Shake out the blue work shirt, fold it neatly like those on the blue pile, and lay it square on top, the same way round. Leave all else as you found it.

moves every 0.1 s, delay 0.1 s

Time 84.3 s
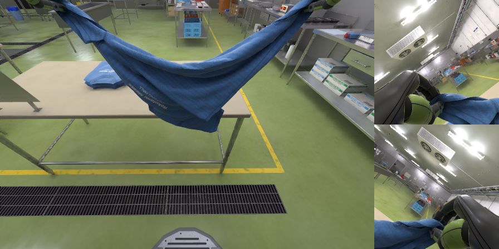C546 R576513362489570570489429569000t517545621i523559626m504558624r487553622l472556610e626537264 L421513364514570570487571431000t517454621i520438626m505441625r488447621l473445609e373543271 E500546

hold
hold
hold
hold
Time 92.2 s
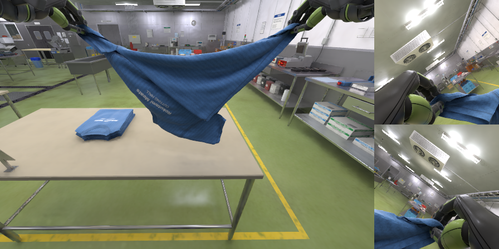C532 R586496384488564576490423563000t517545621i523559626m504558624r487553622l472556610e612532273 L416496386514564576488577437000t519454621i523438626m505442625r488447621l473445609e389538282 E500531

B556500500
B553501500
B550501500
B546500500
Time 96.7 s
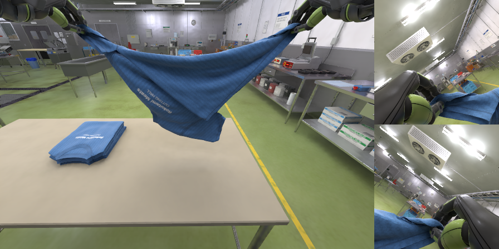C532 R586496384488564576490423563000t517545621i523559626m504558624r487553622l472556610e612532276 L416496386514564576488577437000t519454621i523438626m505442625r488447621l473445609e388538285 E500531

hold
hold
hold
hold
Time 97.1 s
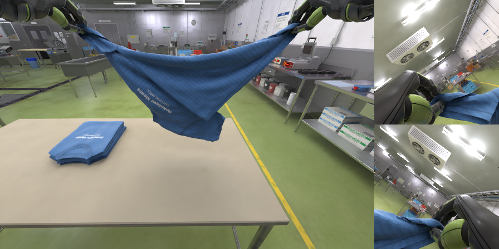C532 R586496384488564576490423563000t517545621i523559626m504558624r487553622l472556610e612532276 L416496386514564576488577437000t519454621i523438626m505442625r488447621l473445609e388538285 E500531

hold
R500507508 L501507508
R500518519499500500500 L502518518499500500500
R499529528 L504529528
R500536531499500500500e493509512 L505536531499500500500
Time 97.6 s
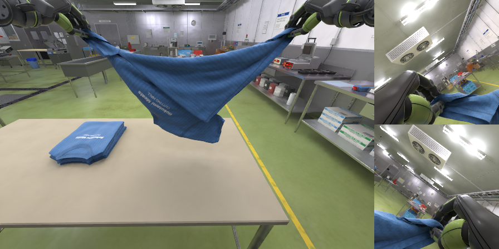C532 R586500388488565575490424564000t517545621i523559626m504558624r487553622l472556610e611533279 L416500390514565575488576437000t519454621i523438626m505442625r488447621l473445609e390539287 E500531

R500538526499500499500e495509510 L504539526499500500500
R500536517499500499500e499510505 L503537516498500501500
R500534505497500500500 L502534504497500501500
R501533494495500500500 L500533494495500501500
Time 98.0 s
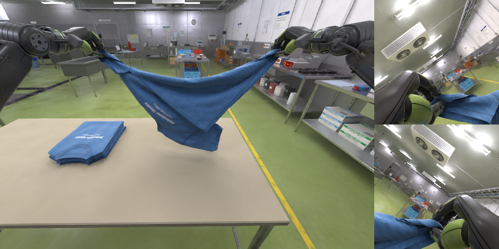C532 R586517400488567574489425566000t517545621i523559626m504558624r487553622l472556610e610537282 L418517401513567573488574434000t519454621i523438626m505442625r488447621l473445609e392546290 E500532

R500532483493500499500 L499533483493500501500
R500532474492500498500 L500532474492500501500
R500530465491500498500 L500531465492500501500
R500530460491500498500 L500531459491500501500e477507472
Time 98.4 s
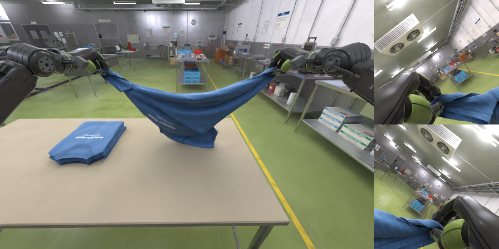C532 R586533394489573567488432572000t517545621i523559626m504558624r487553622l472556610e616542276 L418533395512574567487568428000t519454621i523438626m505442625r488447621l473445609e385552285 E500531

R499530457491500499500 L500531456491500502500
R499531457491499499500 L500531456491501502500
R500533460491499499500 L500532460490501501500
R500534464490500498500 L500531465490500501500
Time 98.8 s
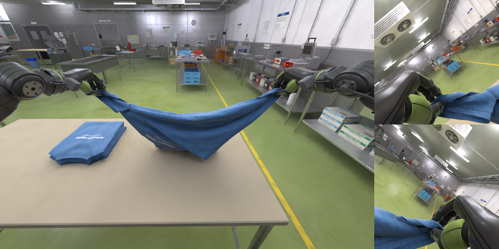C532 R586547376491582557487442580000t517545621i523559625m504558624r487553622l472556610e625547264 L418548377510582557485558420000t519454621i523439626m505442625r488447621l473445609e375556272 E500531

R500536469490500498500 L500532471491500501500
R499536473492499499500i497482493 L500533476492500501500
R498537475492499499500 L500533477493501501500
R498537475492500499500 L500533477493501501500
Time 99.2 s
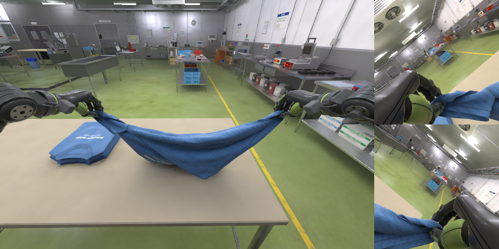C532 R585563362492588546486453587000t517545621i523559625m504558624r487553622l472556610e629552254 L418563364508588546484547413000t519454621i523439626m505442625r488447621l473445609e370559262 E500531

R497537476492500499500m500493497 L499532478493500501500
R496538477492500498500i498481492 L500532479493500501500
R496540478492500498500t502523488 L500533480493500501500
R496541478492500499500 L500534481493500501500
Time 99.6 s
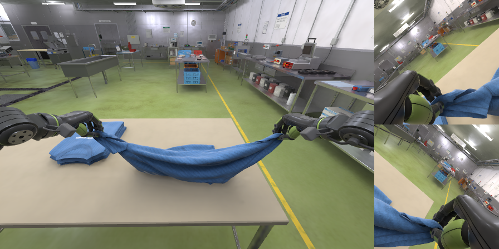C532 R584581351494593535485464592000t516545621i521559626m504557624r487553622l472556610e631556248 L418578354507593537483538409000t519454621i523439626m505442625r488447621l473445609e367561254 E500531

R494541479492500499500 L500533481493500501500
R494541480492500499500 L500533482493500501500
R494542481492500499500 L500533484494500501500
R494544482493500498500 L500534486494500502500
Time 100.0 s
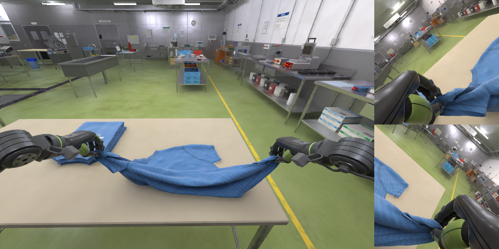C532 R582599342496597524485476596000t515545621i519559626m503557624r487553622l472556610e632559244 L418593346505596527483527405000t519454621i523439626m505442625r488447621l473445609e366561249 E500531

R493545483493500498500 L501535487493500501500
R493543485492499499500 L500533489493500501500
R494535488494499499500 L500527492494500501500
R496525492496500499500e499501508 L500518494496500501500
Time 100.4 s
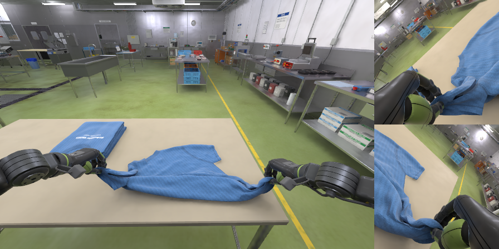C532 R579619334498599513484487598000t515545621i519559625m503557624r487553622l472556610e632561245 L418609340503598517482518403000t519454621i523439626m505442625r488447621l473445609e366563247 E500531

R498513496 L500509496
R499502499
hold
R500499499
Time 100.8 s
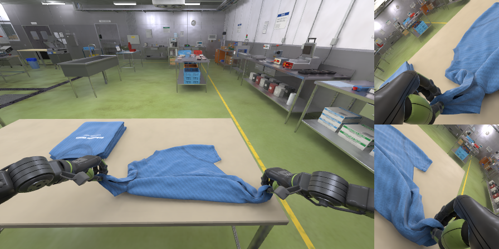C532 R578627332499600509484491598000t515545621i519559625m503557624r487553622l472556610e631562247 L418614338502599514482514403000t519454621i523439626m505442625r488447621l473445609e366564247 E500531

hold
hold
R500499500 L501499501
R500499501
L500499500
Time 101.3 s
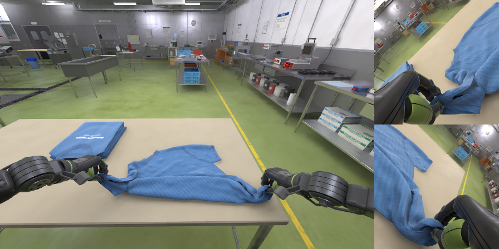C532 R578627332498600509484491598000t515545621i519559625m503557624r487553622l472556610e631562247 L418614338502599514482514403000t519454621i523439626m505442625r488447621l473445609e366564248 E500531

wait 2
Rt503521490i501482493
Rt502511496i502488496m501496499r500502500l500501500
Rt500493502i502500499m501504501r500507499l500508500
Rt499486503i501504500m501506501
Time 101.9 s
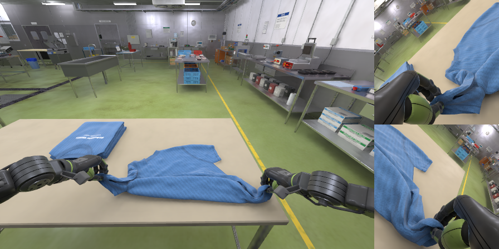C532 R578627332498600509484491598000t516545622i520559626m503558624r487553622l472556610e631562247 L418614339502599514482514403000t519454621i523439626m505442625r488447621l473445609e366564248 E500531

Rt499485503i500505500r500508500
Rt500489501l501504500
Rt500496500i500501500
Rt500500499
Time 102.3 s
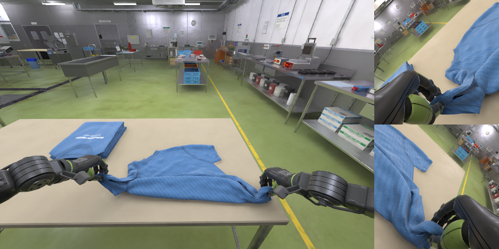C532 R578627332499600509484491598018t515530625i521563625m504563625r487562622l472564610e631562247 L418614338502599514482514403000t519454621i523439626m505442625r488447621l473445609e366564248 E500531

Rt500495500i500505500m500506500r500507500l500507500
Rt500495500
Rr500505500
hold
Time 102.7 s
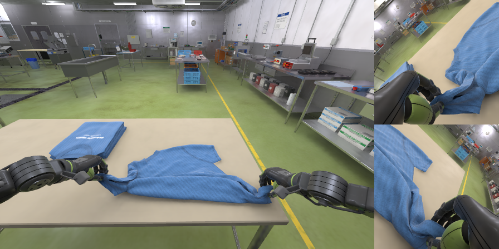C532 R578627332499600509484491598028t515526624i521568625m504569625r487569622l473571610e631562247 L418614338502599514482514403000t519454621i523439626m505442625r488447621l473445609e366564248 E500531

Rt500494500i500507500m500506500r500506500l500506500
hold
hold
hold
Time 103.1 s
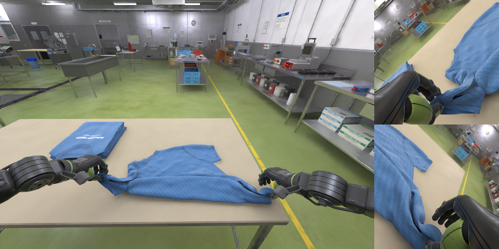C532 R578627332499600509484491598039t515520624i521574626m504574625r487574622l473577610e631562247 L418614338502599514482514403000t519454621i523439626m505442625r488447621l473445609e366564248 E500531

hold
hold
Rt500496500i500503500m500503500r500503500l500503500
hold
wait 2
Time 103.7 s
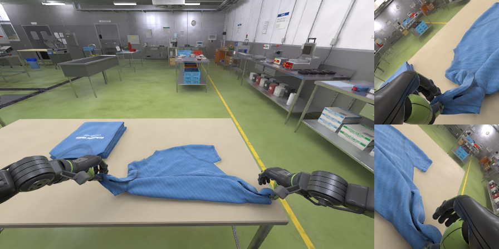C532 R578627332499600509484491598045t515517624i521577626m504577625r487577622l473579610e631562247 L418614338502599514482514403000t519454621i523439626m505442625r488447621l473445609e366564248 E500531

hold
hold
R503489499m500501500r500501500l500501500
R505478500t500498500i500502500m500502500r500502500l500502500
R506469503r500502500
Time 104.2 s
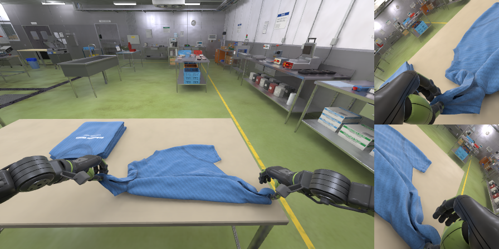C532 R578623332498600509484491598047t515516624i521578625m504578625r487578622l473580610e631561246 L418614338502599514482514403000t519454621i523439626m505442625r488447621l473445609e366564247 E500531

R505466506t500498500i500503500m500502500r500502500l500502500
R503471509500502500500r500502500
R499479512499503500500t501498500m500502500r500502500l500502500
R496485518499504500500
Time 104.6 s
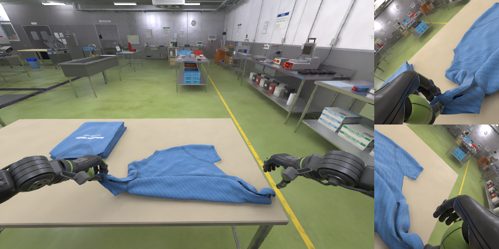C532 R580611335498600509486491599052t514514624i521581625m504580626r487581622l472583610e632559246 L418614339502599514482514403000t519454621i523439626m505442625r488447621l473445609e366564248 E500531

R493487524500505500500i500501500r500501500e493493527 Le499500500
R489489530501506500500t500499500e489493533
R486490535501506500500t500499500i500501500m500501500r500501500l500501500e485493538
R483493541500505500500e480492543
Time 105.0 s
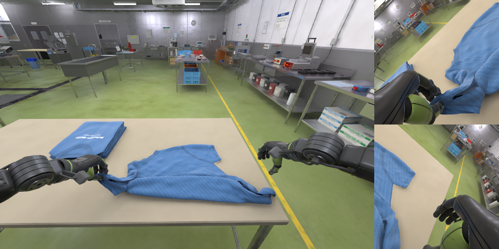C532 R576605347499600509493491599054t515512624i521582625m504582625r487582622l472584610e628556257 L418614338502599514482514403000t519454621i523439626m505442625r488447621l473445609e366563248 E500531

R481494543500505500500t500499500i500501500m500501500r500501500
R483496537501505500500
R487498527501503499500
R493498514
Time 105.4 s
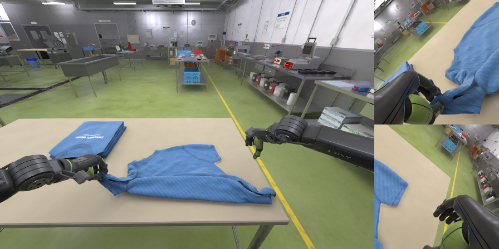C532 R569604364500600508500492600056t515511624i521582625m504583625r487583622l472585610e620553275 L418613338502599514482514403000t519454621i523439626m505442625r488447621l473445609e366563247 E500531

hold
hold
hold
E500501
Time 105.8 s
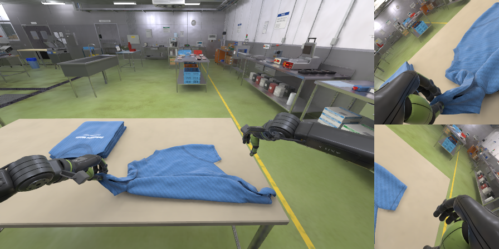C532 R568603367500600509501491600056t515511624i521582625m504583625r487583622l472585610e617553278 L418613338502599514482514403000t519454621i523439626m505442625r488447621l473445609e366563247 E500531

E500515
E500537
E500555
E500554
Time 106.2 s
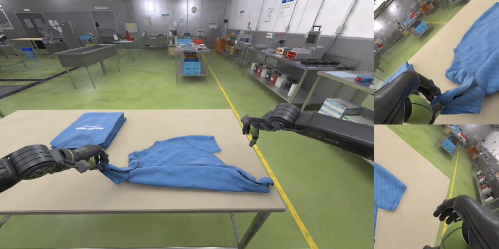C537 R568601367500600509501491600056t515511624i521582625m504583625r487583622l472585610e617551279 L418611339502599514482514403000t519454621i523439626m505442625r488447621l473445609e366561248 E500537

E500536
hold
hold
hold
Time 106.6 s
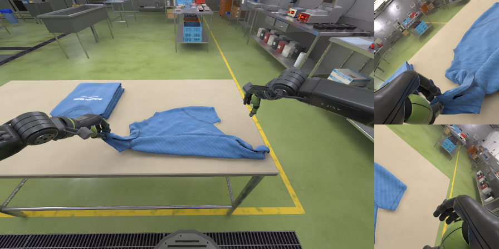C546 R568598369500600509501491600056t515511624i521582625m504583625r487583622l472585610e617548280 L418608340502599514482514403000t519454621i523439626m505442625r488447621l473445609e366558249 E500546

hold
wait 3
L500499497 B502500500
L500499494 B504500500
L500499492 B507500500
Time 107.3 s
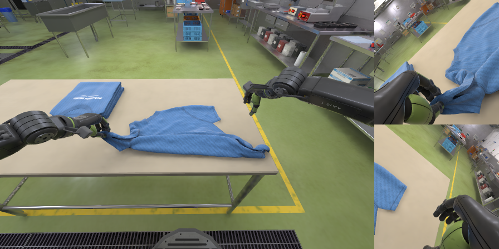C546 R568598369500600509501491600056t515511624i521582625m504583625r487583622l472585610e617548281 L418608340502599514482514403000t519454621i523439626m505442625r488447621l473445609e366558249 E500546

L500499490 B510499500
L500499489 B512499500
R501500500 L501500488 B513500500
L500499485 B514500500
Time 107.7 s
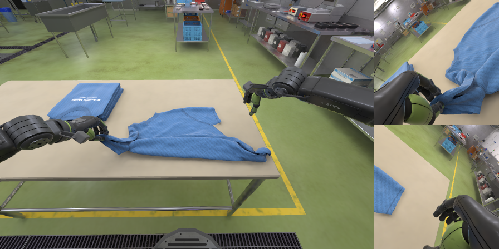C546 R568598369500600509501491600056t515511624i521582625m504583625r487583622l472585610e617548280 L418608336502599514482514403000t519454621i523439626m505442625r488447621l473445609e365557245 E500546

L499499484 B514499500
L499499484 B514499500
L500499485 B514499500
L500499486 B514500500
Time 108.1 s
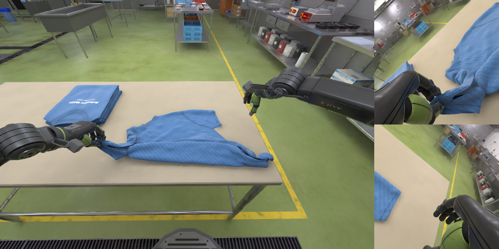C546 R568598369500600509501491600056t515511624i521582625m504583625r487583622l472585610e617548280 L417608329502599514482514403000t519454621i523439626m505442625r488447621l473445609e365554239 E500546

L500499487 B512500500
L500499489 B510499500
L500499491 B508499501
L501498493 B506500500
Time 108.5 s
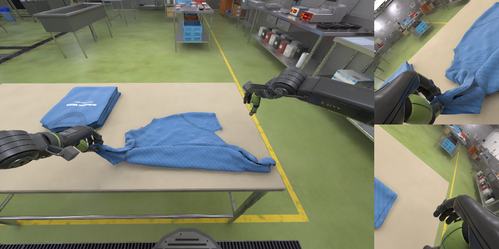C546 R568598369500600509501491600056t515511624i521582625m504583625r487583622l472585610e617548280 L417608324502599514482514403000t519454621i523439626m505442625r488447621l473445609e365552234 E500546

L500499496
hold
hold
hold
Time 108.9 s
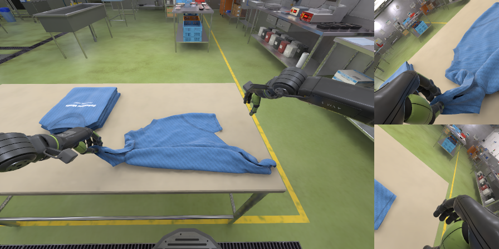C546 R568598369500600509501491600056t515511624i521582625m504583625r487583622l472585610e617548280 L417608323502599514482514403000t519454621i523439626m505442625r488447621l473445609e365551233 E500546

hold
hold
R492499502500499500500
R482499505500497500500t500502500i500499500m500499500r500499500l500499500
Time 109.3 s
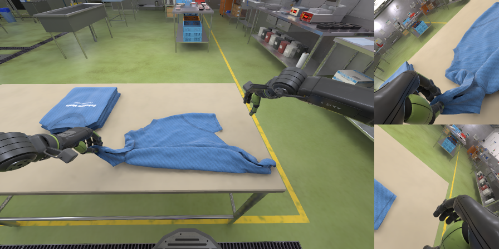C546 R568598369500600509500491600056t515511624i521582625m504583625r487583622l472585610e617548281 L417608323502599514482514403000t519454621i523439626m505442625r488447621l473445609e365551233 E500546

R471500509499495500500t500501500
R464502511499494500500t500501500r500498500l500498500
R462503512500494500500t500506500i499497500m500498500
R462504512500494500500t500501500i499500500m500499500r500498500
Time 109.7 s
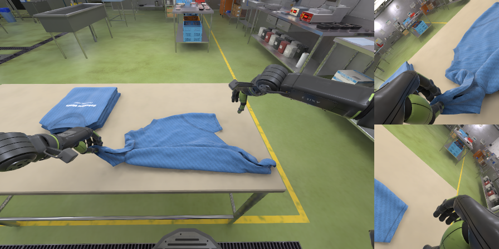C546 R554599374500600507493493599054t515512624i521582625m504582625r487582622l472583610e610548288 L417608323502599514482514403000t519454621i523439626m505442625r488447621l473445609e365551233 E500546

R462505512499494500500t500505500i500497500m500498500
R462506511499494500500t500499500i501500500m500499500r500498500l500498500
R463507511500494500500t500504500i500497500
R464508511500494500500t500499500i500499500r500498500
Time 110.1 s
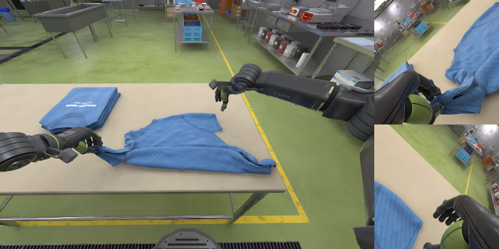C546 R537602380499600506483494598049t515516624i521580626m504580626r487580622l472582610e599549298 L417608323502599514482514403000t519454621i523439626m505442625r488447621l473445609e365551233 E500546

R464508511500494500500t500504500i500497500m500498500
R465509511500494500500t500499500i500499500m500499500l500499500
R465510511499495500500t500504500i500497500m500499500
R465512511499496500500t499500500i500499500r500499500
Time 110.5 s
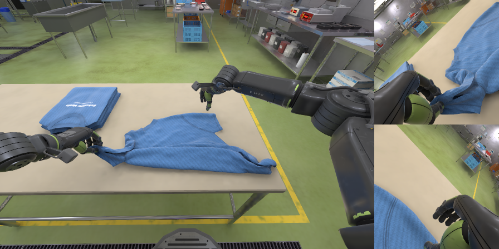C546 R521606385499600504474496597046t515517624i521577626m504579626r487578622l472580610e586551306 L417608323502599514482514403000t519454621i523439626m505442625r488447621l473445609e365551233 E500546

R465514510499495500500t500499500m500498500
R467516510499495500500t500498500r500499500l500499500
R467519509499496500500t500499500
R468519509499496499500
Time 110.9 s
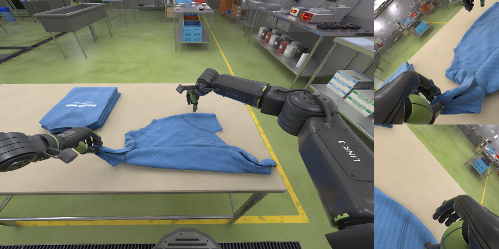C546 R506614390499600501468498595044t515517624i521576626m504577625r487577622l472579610e569556311 L417608323502599514482514403000t519454621i523439626m505442625r488447621l473445609e365551233 E500546

R475517507499497499500
R482512505500498500500
R492505502
hold
